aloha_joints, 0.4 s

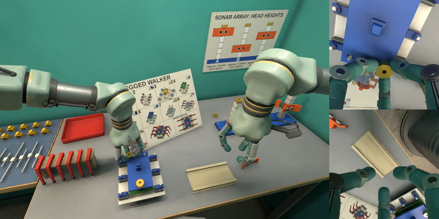R joints 107 65 -92 134 -114 116 100, 345 -289 224, 0 0 -100, -34 94 0, 30, tips 0 -23 146, 20 12 147, -20 11 147. L joints 107 11 -120 94 -95 75 -167, 487 19 115, 0 0 -100, -74 67 0, 19, tips 0 18 146, 15 -9 146, -15 -8 146. Torso joints 355. Base. Head -13 38. Camera 110 -22 602, 76 -18 -62, -23 -97 0
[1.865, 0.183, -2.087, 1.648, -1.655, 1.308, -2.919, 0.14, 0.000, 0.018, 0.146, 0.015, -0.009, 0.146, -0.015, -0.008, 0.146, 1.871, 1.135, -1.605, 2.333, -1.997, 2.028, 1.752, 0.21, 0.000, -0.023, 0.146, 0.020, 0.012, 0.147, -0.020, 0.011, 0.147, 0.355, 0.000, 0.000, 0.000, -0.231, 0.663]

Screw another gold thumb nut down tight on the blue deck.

[1.865, 0.182, -2.086, 1.649, -1.656, 1.310, -2.889, 0.17, 0.000, 0.020, 0.146, 0.017, -0.010, 0.146, -0.017, -0.009, 0.146, 1.870, 1.136, -1.605, 2.332, -1.998, 2.028, 1.751, 0.21, 0.000, -0.023, 0.146, 0.021, 0.012, 0.146, -0.020, 0.011, 0.147, 0.355, 0.000, 0.000, 0.000, -0.233, 0.663]
